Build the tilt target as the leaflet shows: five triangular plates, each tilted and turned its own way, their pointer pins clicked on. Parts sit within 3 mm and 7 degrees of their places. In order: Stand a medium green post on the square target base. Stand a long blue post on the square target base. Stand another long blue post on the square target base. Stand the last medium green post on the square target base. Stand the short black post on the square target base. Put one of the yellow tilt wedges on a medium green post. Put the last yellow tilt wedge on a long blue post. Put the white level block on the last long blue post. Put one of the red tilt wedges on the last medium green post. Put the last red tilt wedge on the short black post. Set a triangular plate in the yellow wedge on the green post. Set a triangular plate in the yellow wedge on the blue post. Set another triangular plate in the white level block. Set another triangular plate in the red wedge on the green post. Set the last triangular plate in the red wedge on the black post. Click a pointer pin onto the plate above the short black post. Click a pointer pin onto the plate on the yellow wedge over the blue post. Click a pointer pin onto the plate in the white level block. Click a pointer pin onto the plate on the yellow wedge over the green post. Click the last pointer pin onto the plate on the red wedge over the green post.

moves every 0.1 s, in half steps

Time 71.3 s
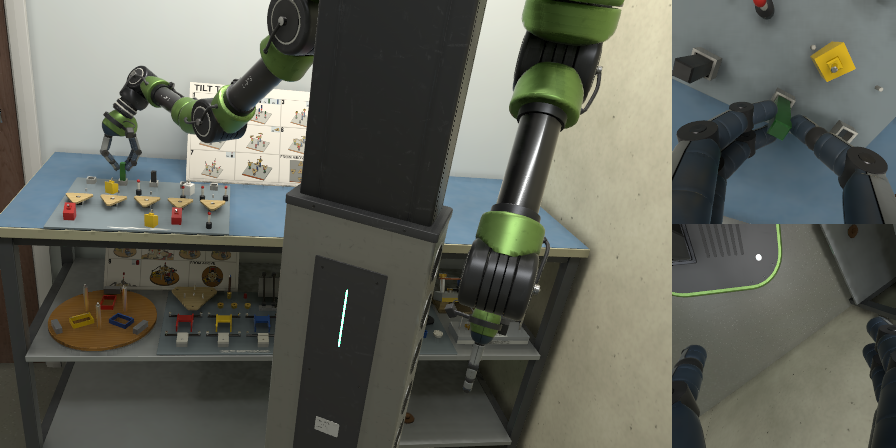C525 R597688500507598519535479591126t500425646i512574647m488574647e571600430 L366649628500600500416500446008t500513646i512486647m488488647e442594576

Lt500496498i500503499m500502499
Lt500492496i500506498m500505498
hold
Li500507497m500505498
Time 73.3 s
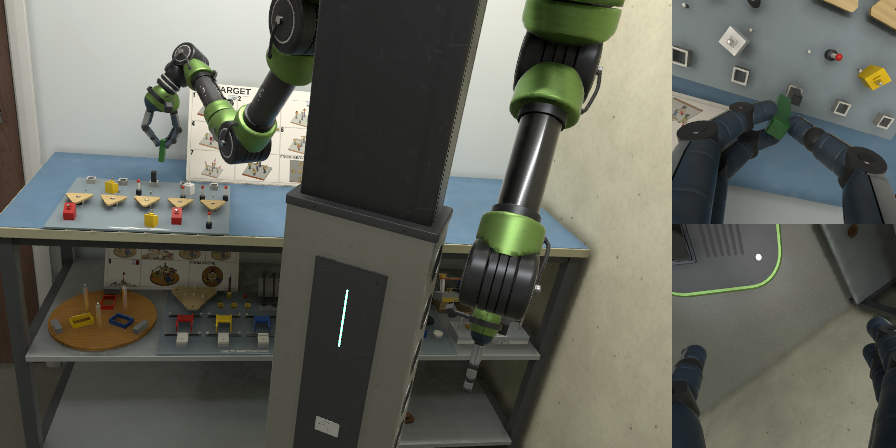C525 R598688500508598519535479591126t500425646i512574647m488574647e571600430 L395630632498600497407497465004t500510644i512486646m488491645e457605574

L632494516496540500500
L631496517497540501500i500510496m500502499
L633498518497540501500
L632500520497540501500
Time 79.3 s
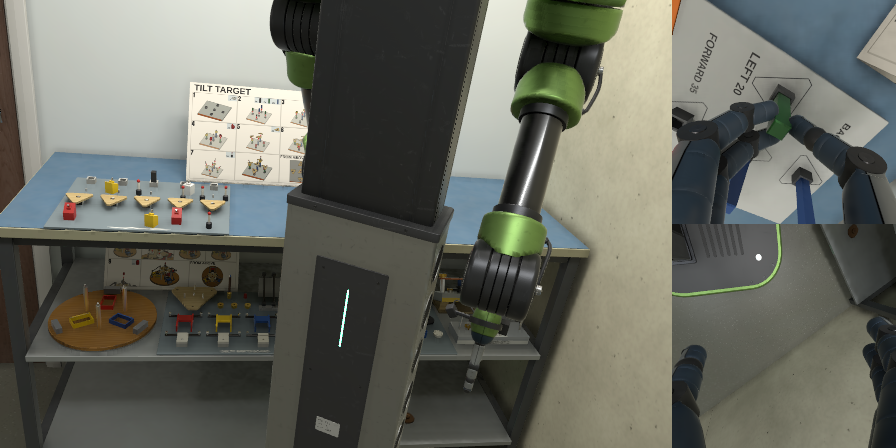C525 R598689500507598519535479591126t500425646i512574647m488574647e571600430 L530645659501600498445502583005t500511645i512487646m488491646e507612568

L498512499
L498512499
L499510497
L499506497
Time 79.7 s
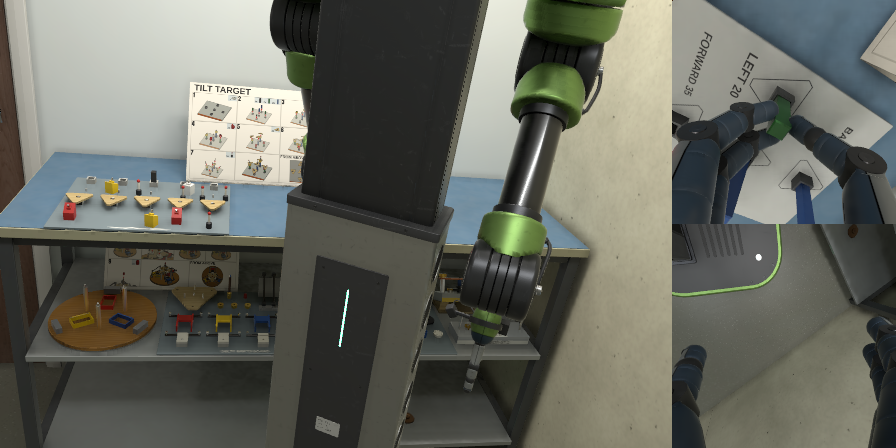C525 R598689500507598519535479591126t500425646i512574647m488574647e571600430 L530647659501600498445502583005t500511645i512487646m488491646e507613568

hold
hold
Lt500496499i500505498m500501500
Lt500501500i500501500m500500501
Lt500502500i500499500m500498500
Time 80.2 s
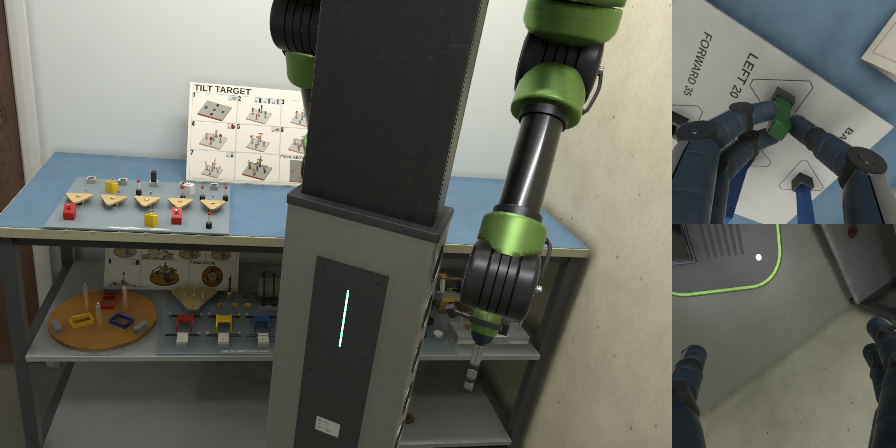C525 R598689500507598519535479591126t500425646i512574647m488574647e571600430 L530647659501600499445502583006t500512645i512486646m488491646e507613568

Lt500503500i500497500m500497500
Lt500504500i500496500m500495500
Lt500509500i500491500m500490500
Lm500491500
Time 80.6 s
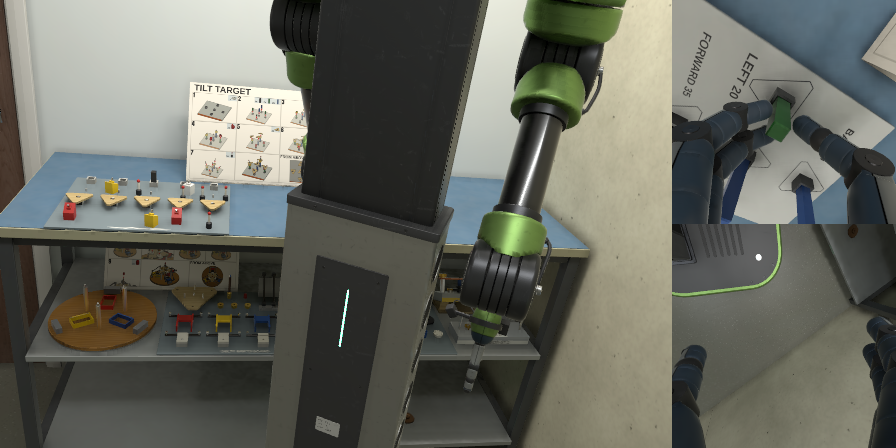C525 R598689500507598519535479591126t500425646i512574647m488574647e571600430 L530648659501600498445502583014t500516645i512482646m488486646e507613568

Li500496500m500492500
Lt500503500
Li500501501
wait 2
L499486497
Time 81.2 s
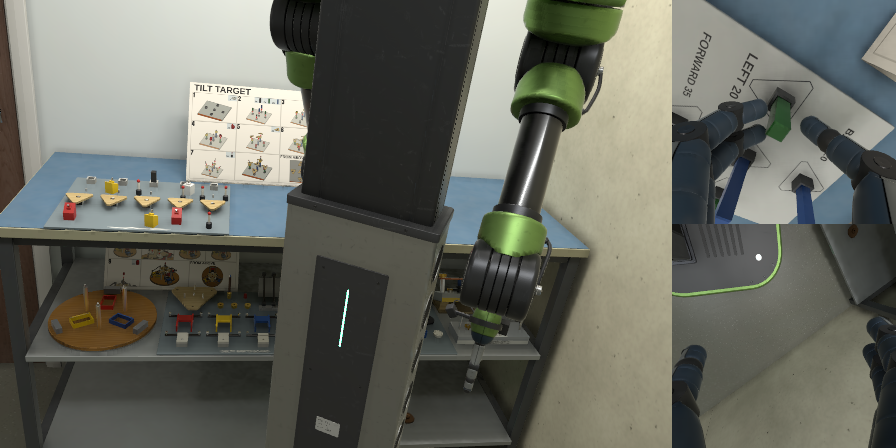C525 R598689500507598519535479591126t500425646i512574647m488574647e571600430 L530648659501600498445502583027t500522645i512478647m488479646e507613568

L499468497
L499442497
L493426496500498500500
L458430485500494500500
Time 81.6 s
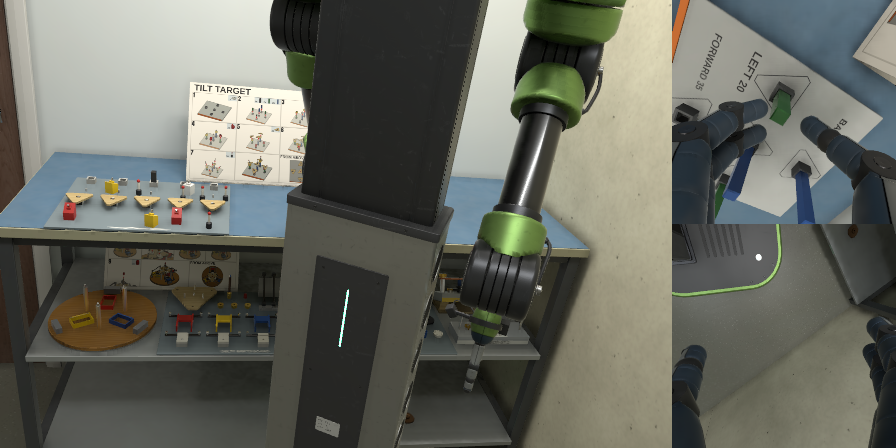C525 R598689500507598519535479591126t500425646i512574647m488574647e571600430 L530640659501600499445502583027t500522645i512479647m488479646e508612569

L417450471500488500500
L384474462499478502500
L372490459499468502500
L368498461499460502500
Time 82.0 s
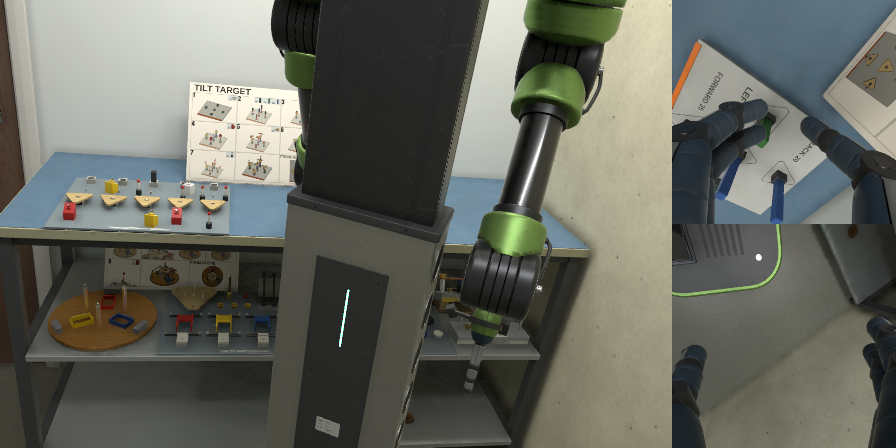C525 R598689500507598519535479591126t500425646i512574647m488574647e571600430 L516633654501600499438502578027t500522645i512479647m488479646e502615566

L367502463499456502500
L366504464498452503500
L365504466498452503500
L364506468498452503500
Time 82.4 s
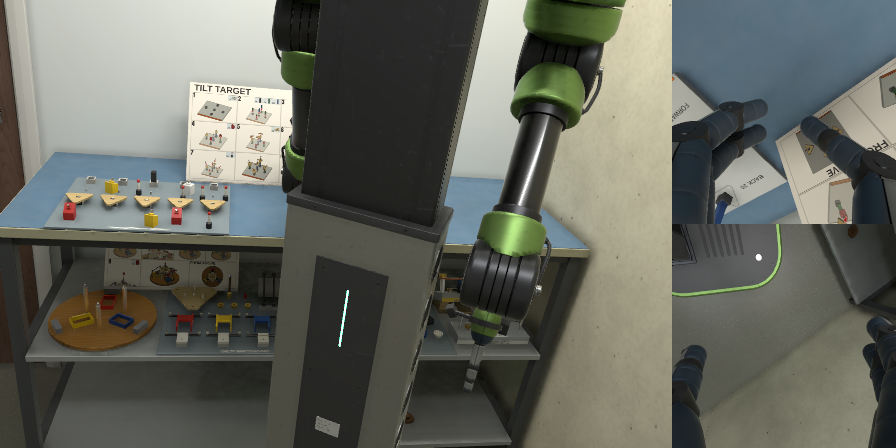C525 R598688500507598519535479591126t500425646i512574647m488574647e571600430 L489634647501600498417502555027t500522645i512479647m488479646e494617562

L365506471499454502500
L365506471499454502500
L366508472499454502500
L366508472499452502500
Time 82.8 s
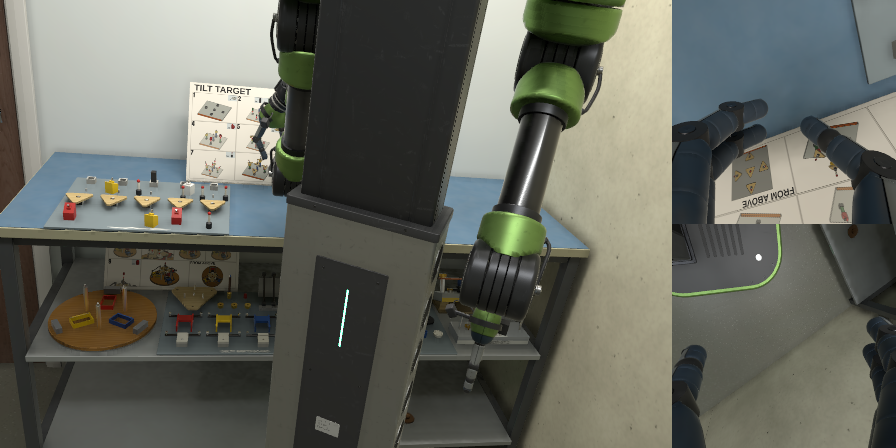C525 R598688500507598519535479591126t500425646i512574647m488574647e571600430 L468635642501600498406502533027t500522645i512479647m488479646e488617561

L365508473501452503500
L364508475501454503500
L365508478501454503500
L365508478501454503500
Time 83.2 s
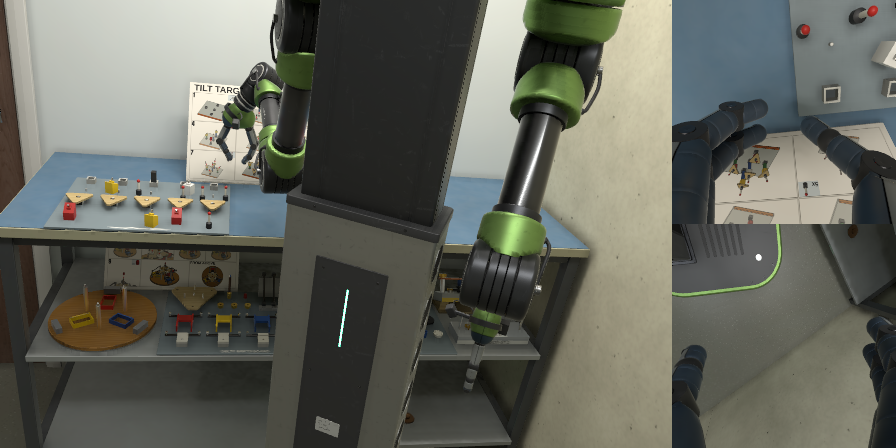C525 R598688500507598519535479591126t500425646i512574647m488574647e571600430 L441637637501600499400501501027t500522645i512479647m488479646e480616562

L365508478501452503500
L364508479501452503500
L365510481501452503500
L366510483501454503500
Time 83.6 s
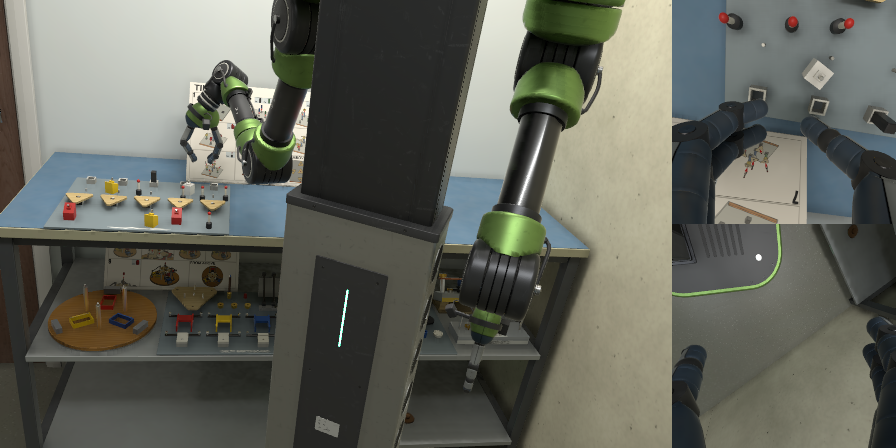C525 R597688500507598519535479591126t500425646i512574647m488574647e571600430 L417639634501600499404501472027t500522645i512479647m488479646e470613567

L368510484501456503500
L375510487501464503500
L388512490501472503500
L413516495501482503500
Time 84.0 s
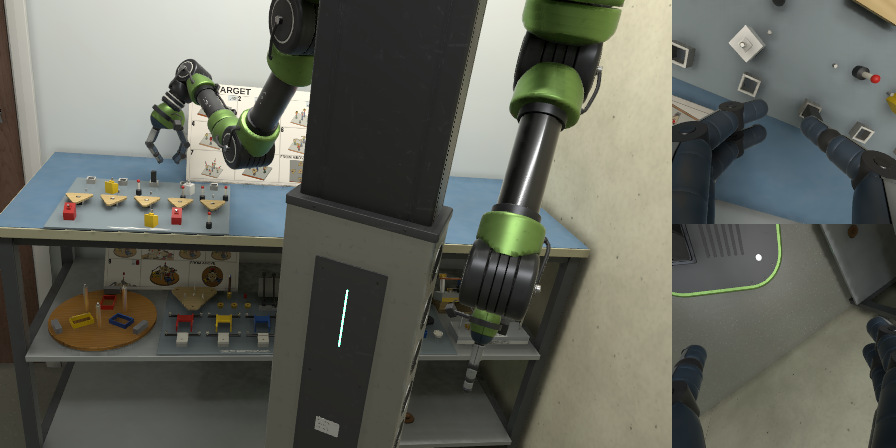C525 R597688500507598519535479591126t500425646i512574647m488574647e571600430 L395642631501600499413500451027t500522645i512479647m488479646e459606572

L438516496
L466512497502496501500
hold
hold
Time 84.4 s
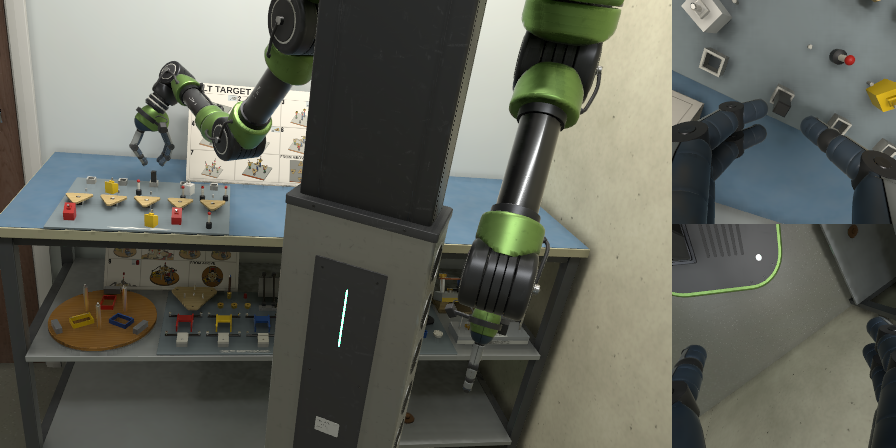C525 R597688500507598519535479591126t500425646i512574647m488574647e571600430 L386644631501600500415500447027t500522645i512479647m488479646e454603574

hold
hold
L501498498
hold
L504496498
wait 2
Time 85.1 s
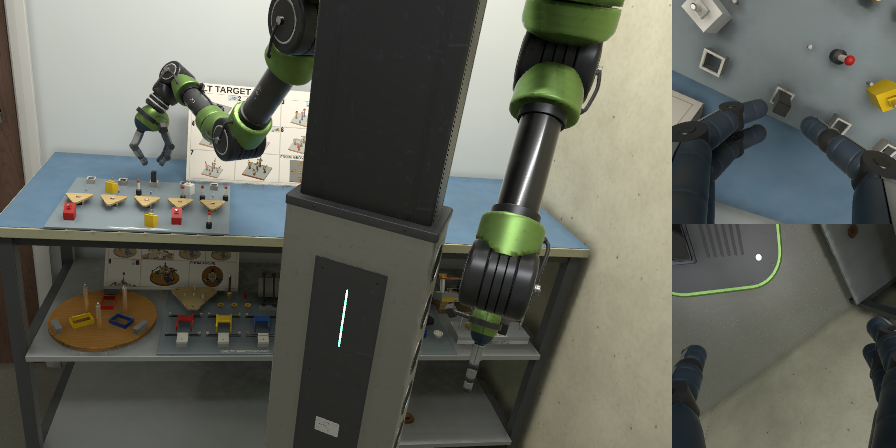C525 R597688500507598519535479591126t500425646i512574647m488574647e571600430 L387644631500600500415500447027t500522645i512479647m488479646e454603574

L501498498
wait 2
L501512498
L501528498
L501544498500498500500
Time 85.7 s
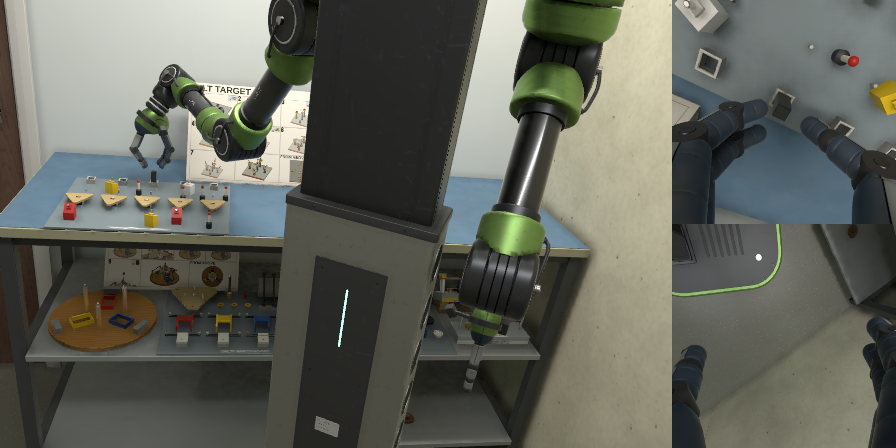C525 R597688500507598519535479591126t500425646i512574647m488574647e571600430 L386646631500600500415500447027t500522645i512479647m488479646e454603574

L501548498
L501538498
L501524498
L501510498
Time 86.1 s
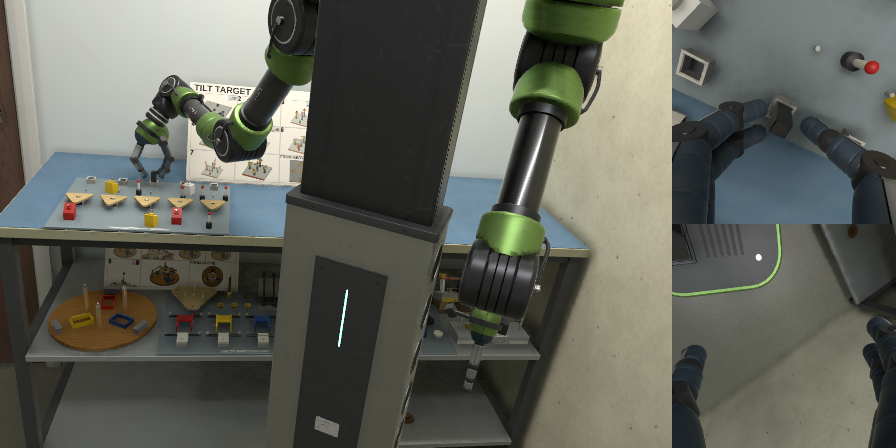C525 R597688500507598519535479591126t500425646i512574647m488574647e571600430 L386654631500600500416500446027t500522645i512479647m488479646e455604573

hold
hold
Lt500497501i500505500m500503501
L501498498t500489501i500511500m500511501
Lt500498499i500503499m500502500
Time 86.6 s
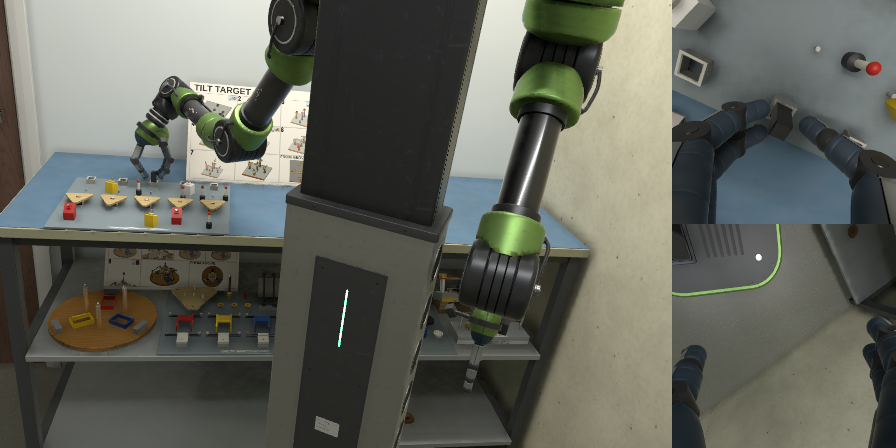C525 R597688500507598519535479591126t500425646i512574647m488574647e571600430 L386654631500600500416500446021t500520646i512482647m488481647e455604573

Lt500497500i500503500m500503500
Lt500498499i500501499m500502499
Lt500493499i500505499m500506499
Lt500497500i500503500m500504500
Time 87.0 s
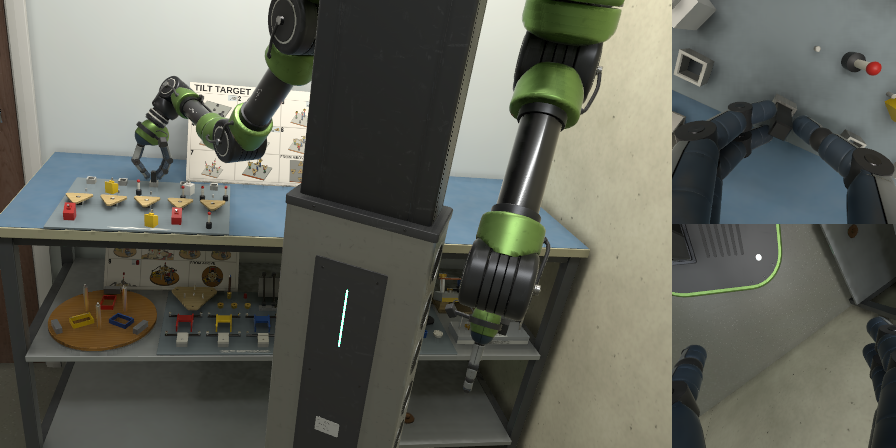C525 R597688500507598519535479591126t500425646i512574647m488574647e571600430 L386654631500600500416500446012t500515645i512486646m488485646e455604573

Lt500499500i500501500m500501500
Lt500497499i500503499m500502499
Lt500493497i500506498m500505498
Lt500492496i500507497
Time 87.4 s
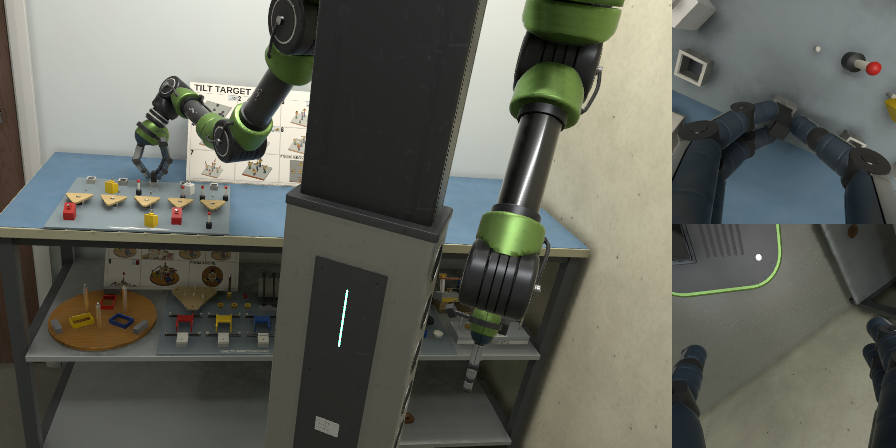C525 R597688500507598519535479591126t500425646i512574647m488574647e571600430 L386654631500600500416500446008t500513645i512487646m488488646e455604573

Lt500492497i500508497m500506498
hold
Lt500494498m500504499
Li500509497m500503499
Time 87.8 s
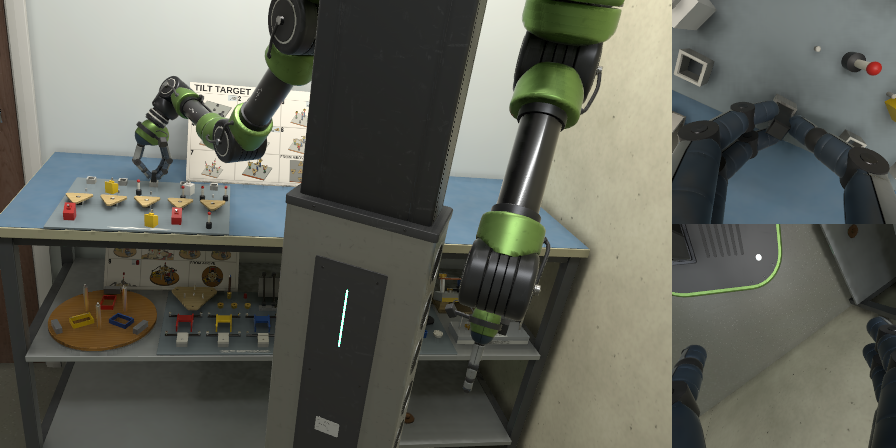C525 R597688500507598519535479591126t500425646i512574647m488574647e571600430 L386654631500600500416500446005t500511644i512487646m488491645e455604573

Lt500495498i500508497m500502499
L501496498t500496499i500507498m500501500
L501488498
L501474498
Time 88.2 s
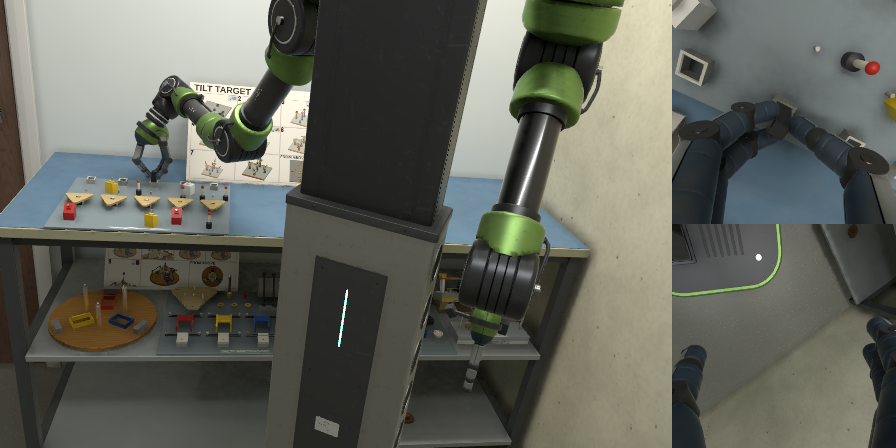C525 R597688500507598519535479591126t500425646i512574647m488574647e571600430 L386653631500600500416500446006t500512645i512487646m488490646e455604573

L503450499
L512434500
L548438502500504500500
L588452504500508500500
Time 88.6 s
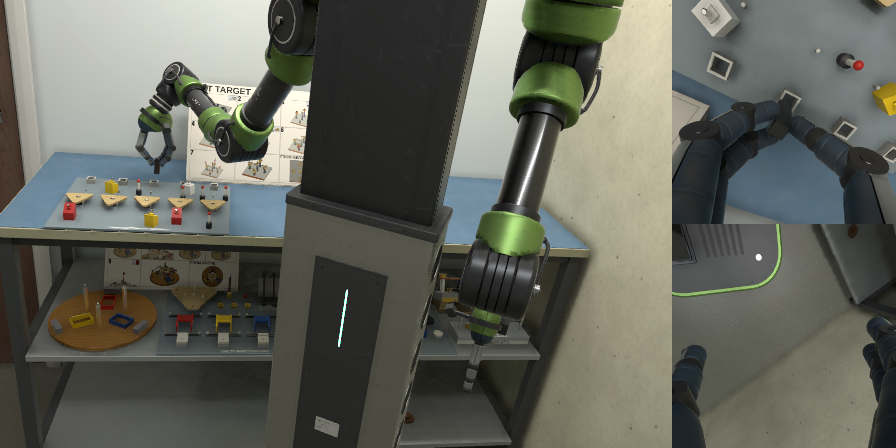C525 R597688500508598519535479591126t500425646i512574647m488574647e571600430 L389644631500600500415500447006t500512645i512487647m488490646e455604573

L617470506498516499500t500494498i500508497m500502499
L628478508498524499500t500493498i500509497m500503499
L632486508498532499500t500492497i500510496m500504498
L632490508498536499500
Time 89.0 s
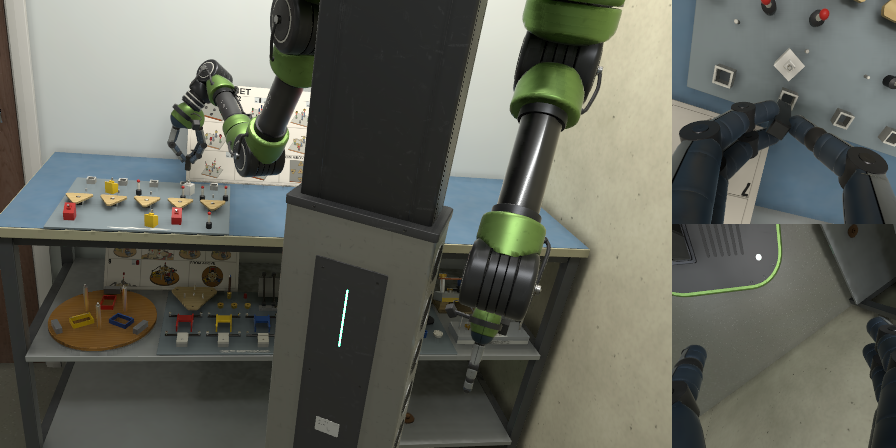C525 R598688500507598519535479591126t500425646i512574647m488574647e571600430 L413640634500600500408500461005t500511645i512487647m488491645e467610570

L632492506498538499500
L632492506499540497500m500503499
L632494506499540497500
L632494506499540497500
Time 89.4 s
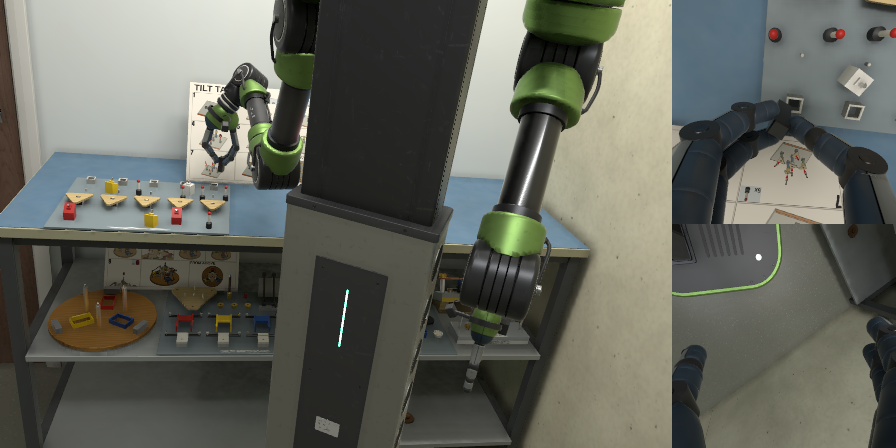C525 R598688500507598519535479591126t500425646i512574647m488574647e571600430 L436639635500600499401500484005t500511645i512487647m488491645e477615564

L632496506498540499500
L632496506498540499500
L632498506498540499500
L632496506499540497500
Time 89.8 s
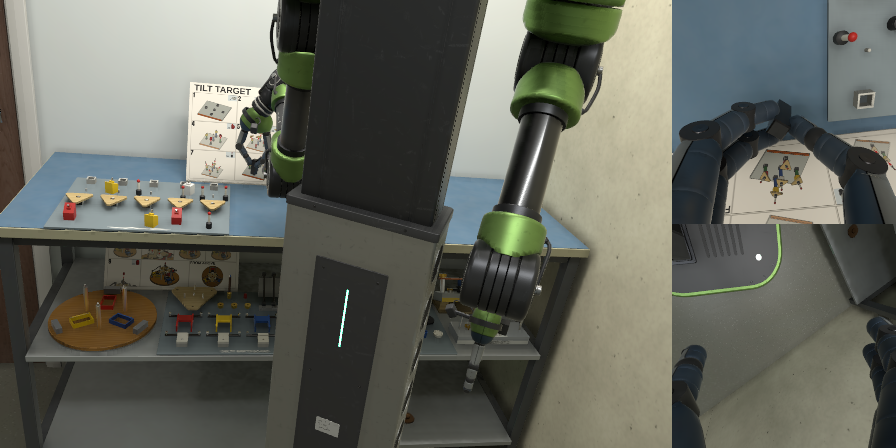C525 R598688500507598519535479591126t500425646i512574647m488574647e571600430 L459638637500600498400500508005t500511645i512487647m488491645e486618559

L630498505501540498500
L630498505501540498500
L630500505501540498500
L632500506499538497500
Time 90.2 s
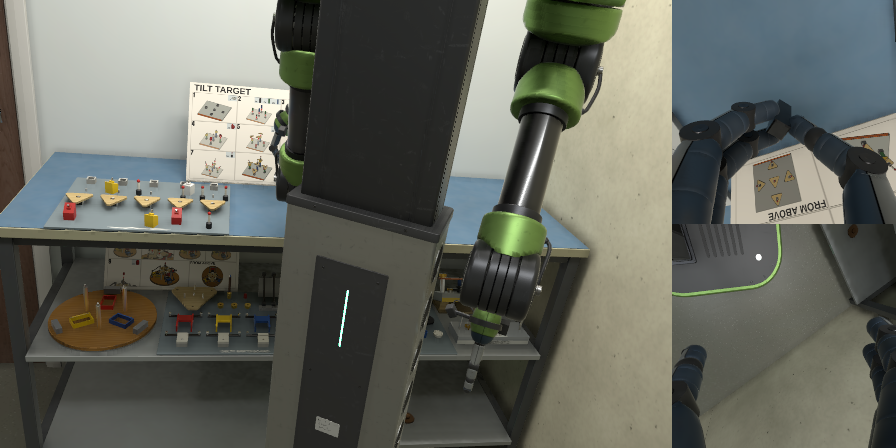C525 R598688500507598519535479591126t500425646i512574647m488574647e571600430 L482638638499600498405500532005t500511645i512487647m488491645e492619556

L630500505499540497500
L630500505501540498500
L631500503501540498500
L631502503501538498500
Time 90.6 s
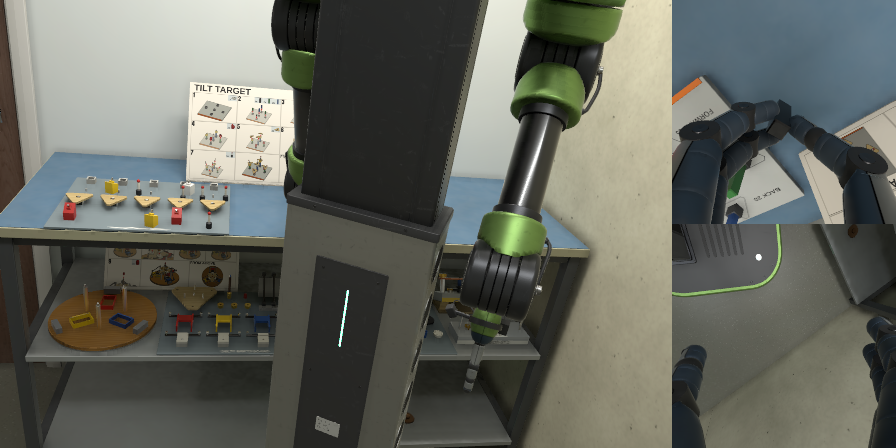C525 R598688500507598519535479591126t500425646i512574647m488574647e571600430 L505639640499600498416500554005t500511645i512487647m488491645e498619556

L631502503501540498500
L631502503501540498500
L629504502501540498500i500511496
L629504502501540498500
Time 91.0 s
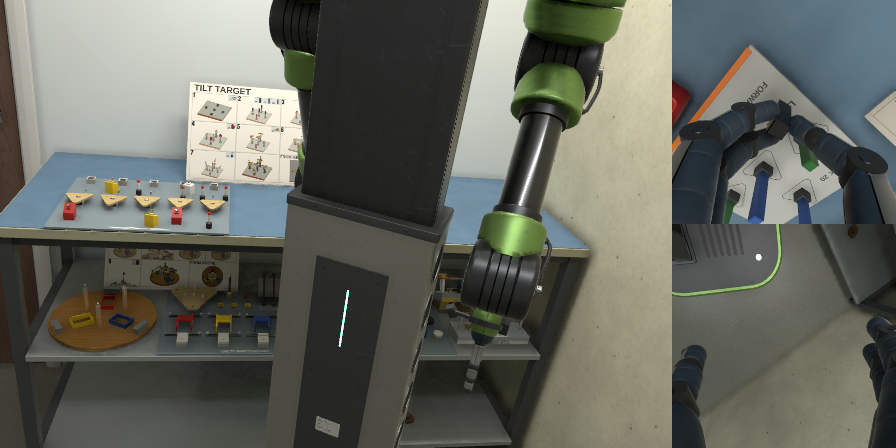C525 R598689500507598519535479591126t500425646i512574647m488574647e571600430 L526639641499600499429500571005t500511645i512487647m488491645e505617557

L629506502501538498500
L629506502501534498500
L619510500501526498500
L607510499502518497500
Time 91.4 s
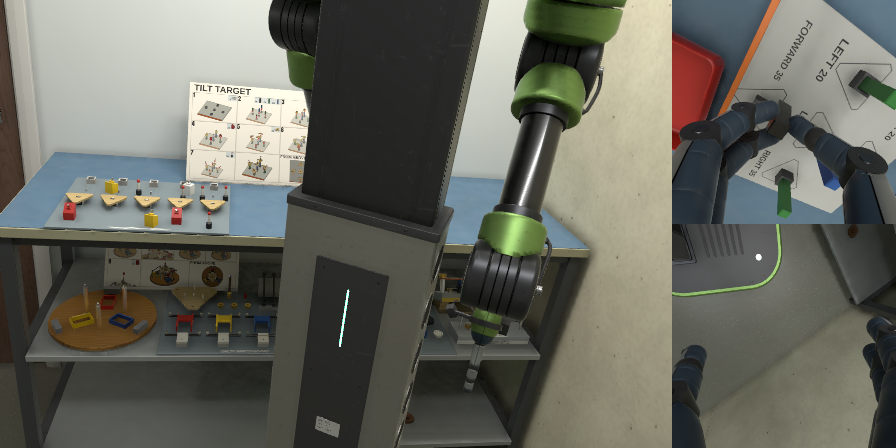C525 R598689500507598519535479591126t500425646i512574647m488574647e571600430 L550641641499600499447500585005t500511645i512488647m488491645e513615560

L582514498502510497500
L559514497
L533510497501502498500
L514504497
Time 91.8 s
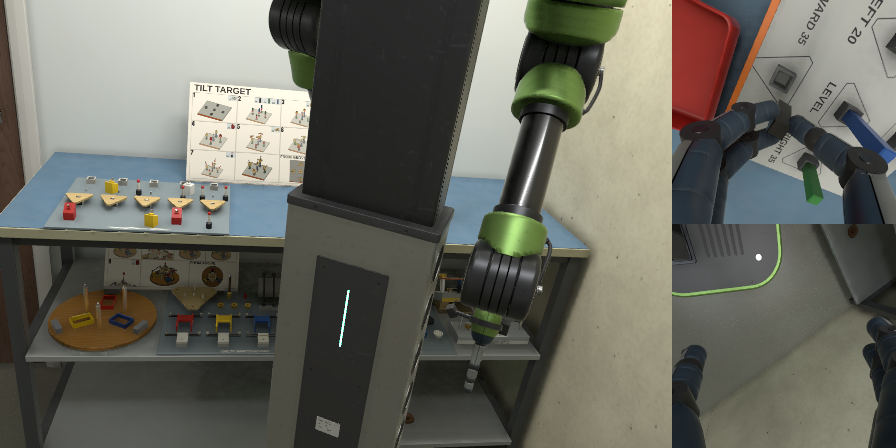C525 R598689500507598519535479591126t500425646i512574647m488574647e571600430 L561643642500600500450500586005t500511645i512488647m488491645e518613562

hold
Li500512495m500502500
hold
hold
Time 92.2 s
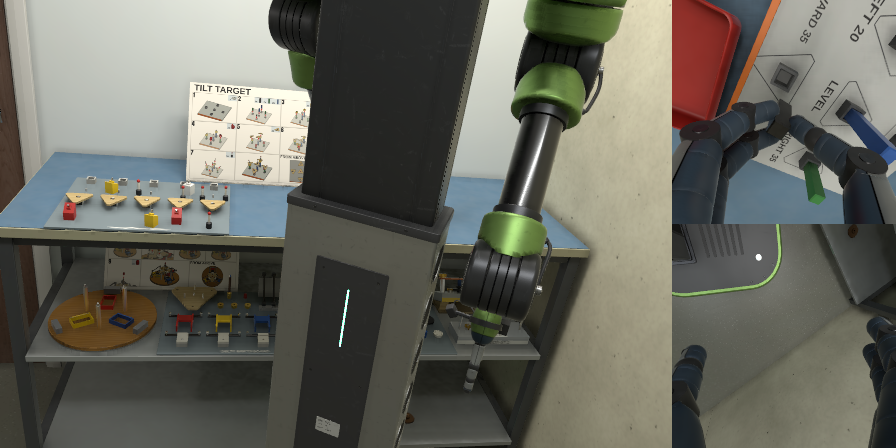C525 R598689500507598519535479591126t500425646i512574647m488574647e571600430 L561643641500600500450500587005t500511645i512488647m488491646e518613562

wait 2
L497500498
Lt500494498i500511496
Lm500501500
hold
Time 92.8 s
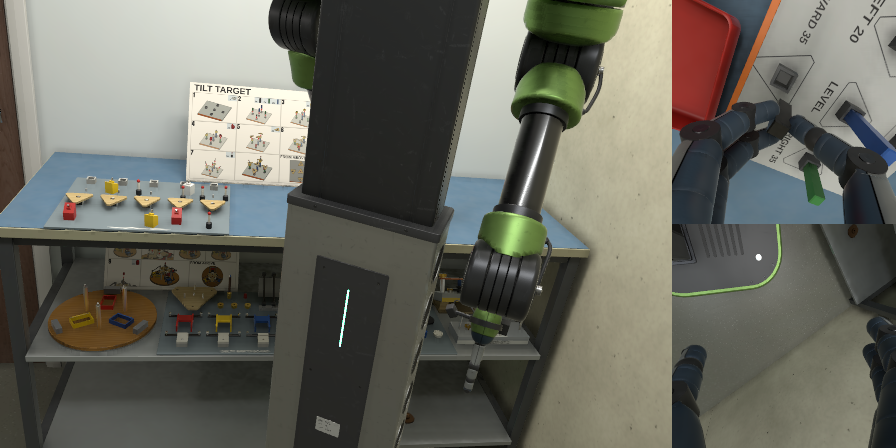C525 R598689500507598519535479591126t500425646i512574647m488574647e571600430 L561644641500600500450500586005t500511645i512488647m488491646e518613562

L498498499i500510496
Li500509496
L493500496498498499500t500495498
L485502493498496499500i500508497m500500499
L477506488496492500500
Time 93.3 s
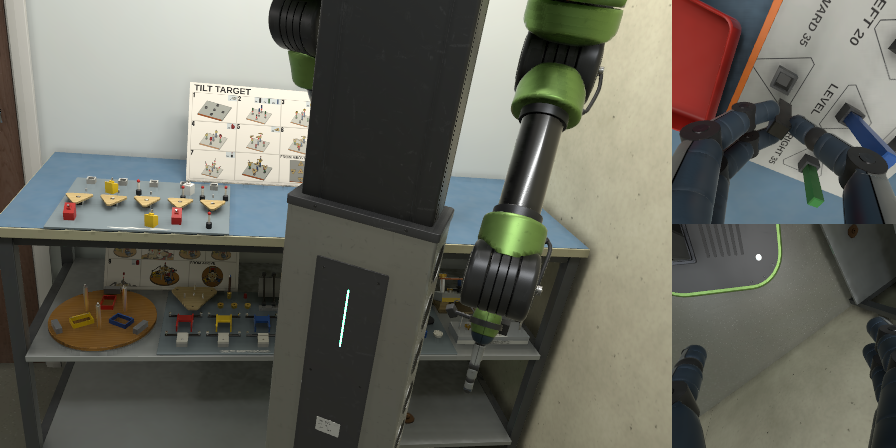C525 R598689500507598519535479591126t500425646i512574647m488574647e571600430 L560644641500600500449501586005t500512645i512488646m488491646e517613562

L471510486494488498500
L474512488492486497500i500510496m500501500
L482510491494488498500t500493498m500502500
L492508495t500493497i500511495
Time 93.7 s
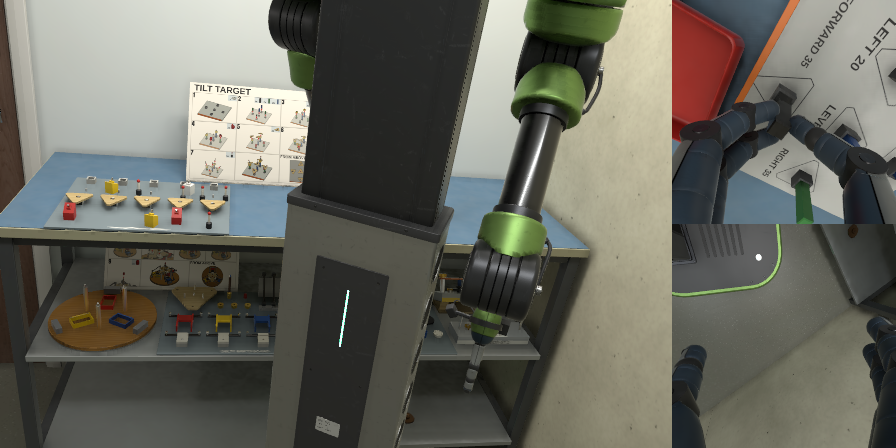C525 R598689500507598519535479591126t500425646i512574647m488574647e571600430 L556646639501600496444504582005t500512645i512488647m488490646e515614561

L495506497497498501500
Li500510496
L498500499t500494498m500501500
hold
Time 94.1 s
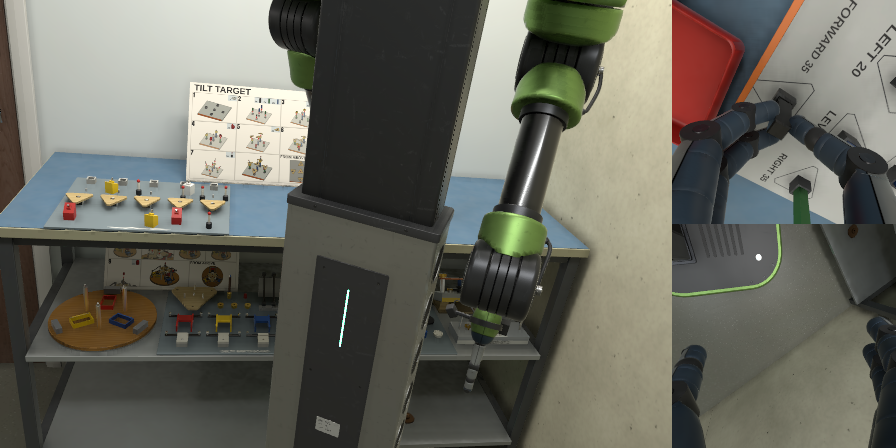C525 R598689500507598519535479591126t500425646i512574647m488574647e571600430 L555647639501600495442505581005t500511645i512488646m488491646e515614561

hold
L499500497t500494498i500509497
L499502497t500495498
L499506497i500508497m500500499
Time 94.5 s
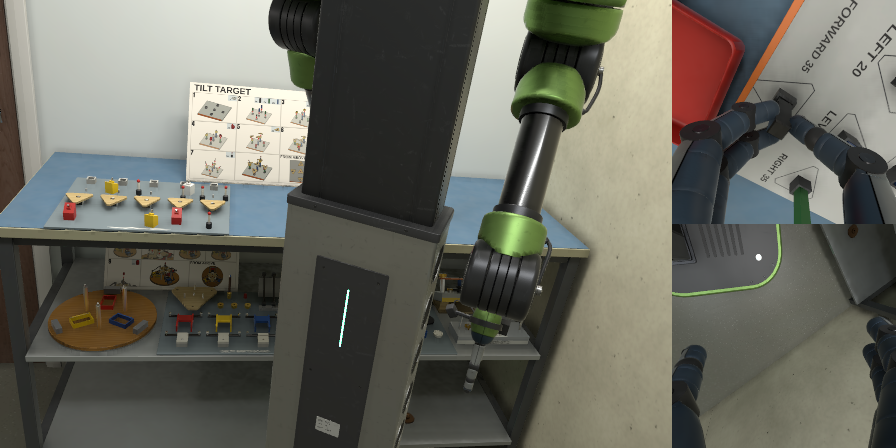C525 R598689500507598519535479591126t500425646i512574647m488574647e571600430 L555647639501600495442505581005t500512645i512488647m488491646e515614561

L498508499
L498508499t500496498i500507497m500499500
L498510499i500509496
L499512497t500494498m500501500
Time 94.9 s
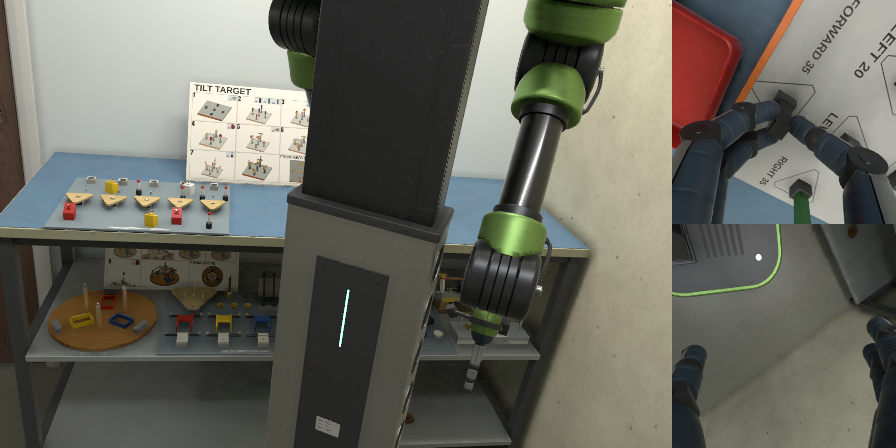C525 R598689500507598519535479591126t500425646i512574647m488574647e571600430 L555649639501600495442505581006t500512645i512488647m488490646e515614561

L499514497t500493497i500510495m500503499
L499512497t500492497i500510496
L498512499
L498510499i500511496
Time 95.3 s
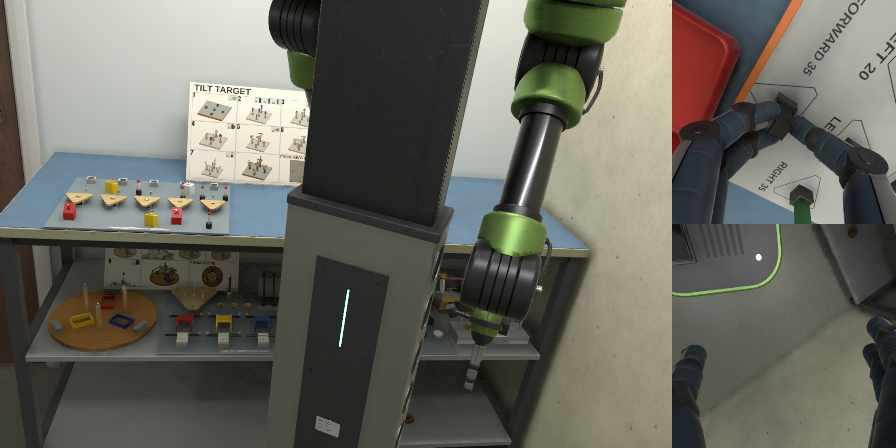C525 R598689500507598519535479591126t500425646i512574647m488574647e571600430 L555651639501600495442505581005t500511645i512488646m488490646e515614560

L498508499
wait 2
Lt500495498i500508497
Lt500498499i500503499m500501500
Lt500501500i500499500m500499500
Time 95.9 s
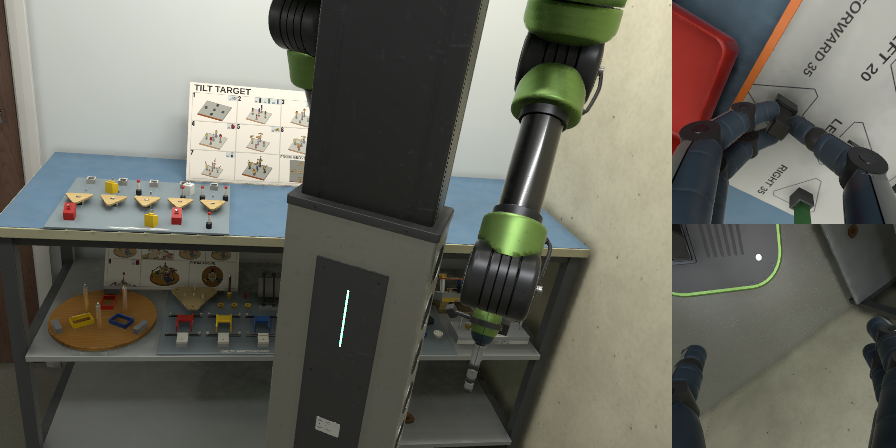C525 R598689500507598519535479591126t500425646i512574647m488574647e571600430 L555652639501600495442505581005t500511645i512488646m488490646e515614560

Lt500502500i500498500m500498500
Lt500503500i500497500m500496500
Lt500504500i500496500m500495500
Lt500509500i500492500m500490500
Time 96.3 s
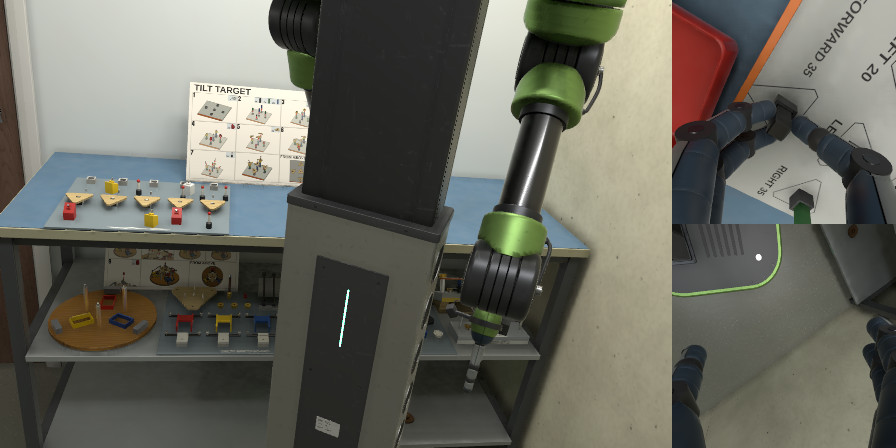C525 R598689500507598519535479591126t500425646i512574647m488574647e571600430 L555653639501600494442505581012t500515645i512484647m488487646e514614560

Li500494500
hold
Lm500497501
Lt500501501
hold
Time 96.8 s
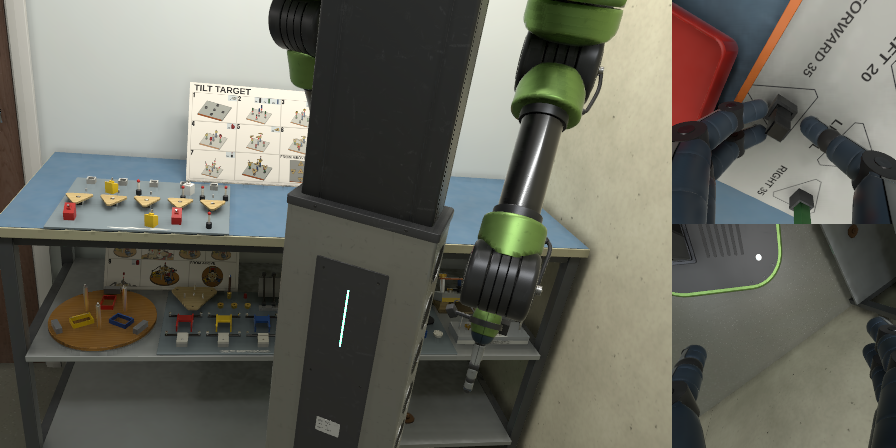C525 R598689500507598519535479591126t500425646i512574647m488574647e571600430 L555652639501600495442505581026t500522645i512479647m488479646e514614560

hold
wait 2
L498486499
L498468499
L498442499
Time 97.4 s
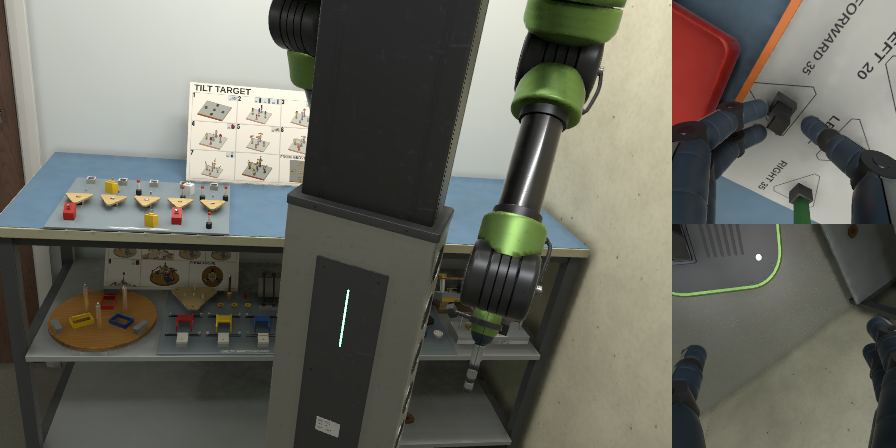C525 R598689500507598519535479591126t500425646i512574647m488574647e571600430 L555650639501600495442505581027t500523646i512479647m488479647e515614560

L493426500501498498500t500503500i500496500m500496500
L458428506511494490500t500504500m500495500
L420440513520490480500i500496500
L388462516525482476500
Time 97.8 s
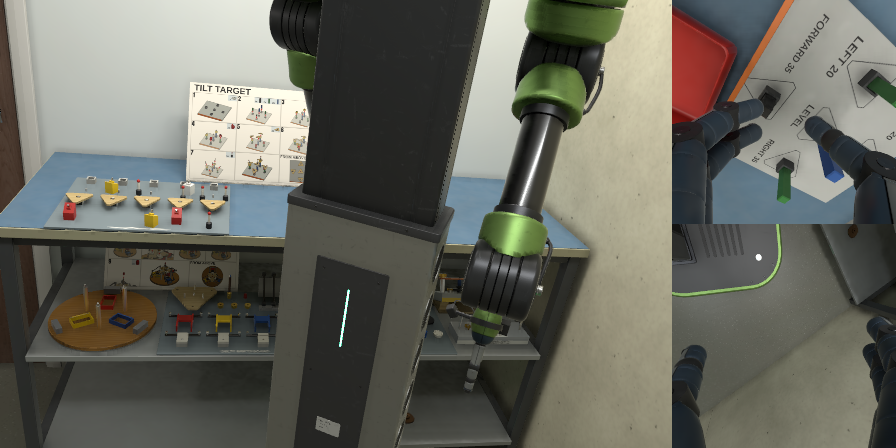C525 R598689500507598519535480591126t500425646i512574647m488574647e571600430 L547638641509600502439503579035t500526646i512475647m488474647e512615560

L376478516527474477500
L378490512526468478500
L385496510523464482500
L390498506521462482500
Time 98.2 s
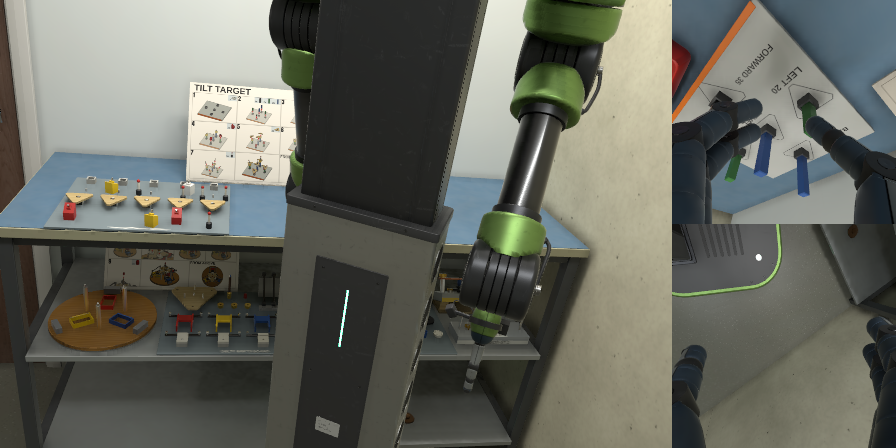C525 R598688500507598519535479591126t500425646i512574647m488574647e571600430 L526636643519596520425501566036t500527646i512474647m488474647e500620550

L389500503520460484500
L388502500520460484500
L385502498519458486500
L383502497517458487500
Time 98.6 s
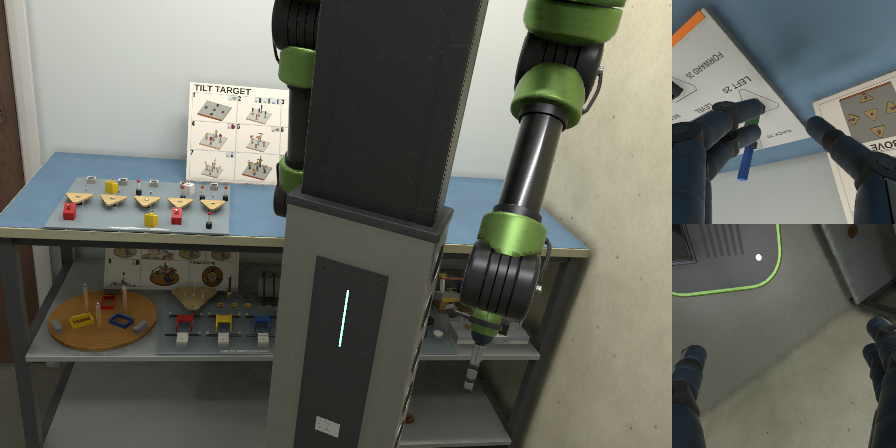C525 R598688500507598519535479591126t500425646i512574647m488574647e571600430 L509636644522591534413503549036t500527646i512474647m488474647e494622541

L381502497518456490500
L377504495518456490500
L377504493515456491500
L373504490513456491500
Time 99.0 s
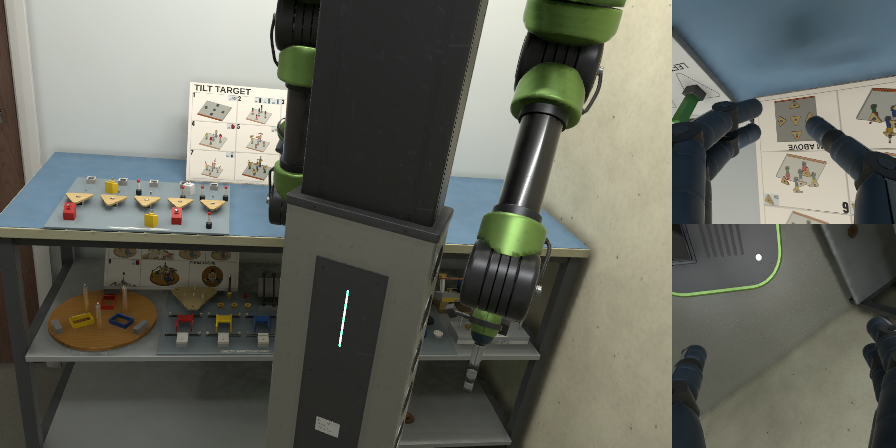C525 R598688500507598519535479591126t500425646i512574647m488574647e571600430 L485637643516585550403506522036t500527646i512474647m488474647e491623533

L372504489510454492500
L370506488509454494500
L368506487507452493500
L368506484504452493500
